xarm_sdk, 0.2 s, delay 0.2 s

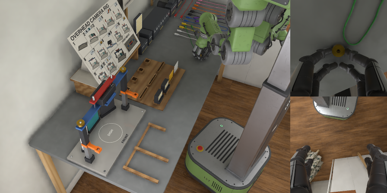R 84 -369 69, 0 0 -100, 98 17 0, 126, tips 18 -74 147, 18 74 147, -18 74 147, -18 -74 147. L 384 -99 8, 0 0 -100, -31 -95 0, 25, tips 18 20 147, 18 -21 147, -18 -9 143, -18 9 143. Base. Camera -298 1138 1133, 46 -50 -73, -73 -68 0
right.set_servo_cartesian([84.2, -369.2, 69.1, -179.8, -0.1, 100.0])
right.set_gripper_position(850)
right.move_thumb(18.4, -73.9, 146.7)
right.move_index(18.4, 73.7, 146.7)
right.move_middle(-18.4, 73.7, 146.7)
right.move_ring(-18.4, -73.7, 146.7)
left.set_servo_cartesian([384.2, -98.5, 7.9, -179.9, 0.1, -17.8])
left.set_gripper_position(169)
left.move_thumb(18.3, 19.6, 146.9)
left.move_index(18.4, -21.4, 147.2)
left.move_middle(-18.4, -9.1, 143.3)
left.move_ring(-18.4, 9.3, 143.3)
base.move(0.0, 0.0, 0.0)

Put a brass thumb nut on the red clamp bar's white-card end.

right.set_servo_cartesian([84.3, -369.0, 69.1, -179.7, -0.1, 100.0])
right.move_middle(-18.4, 73.6, 146.7)
right.move_ring(-18.4, -73.6, 146.7)
left.set_servo_cartesian([386.7, -92.1, 24.3, -179.8, 0.2, -12.8])
left.set_gripper_position(67)
left.move_thumb(18.3, 11.6, 144.4)
left.move_index(18.4, -10.1, 144.2)
left.move_middle(-18.4, -10.0, 143.6)
left.move_ring(-18.4, 10.2, 143.7)
base.move(0.1, 0.2, 0.0)
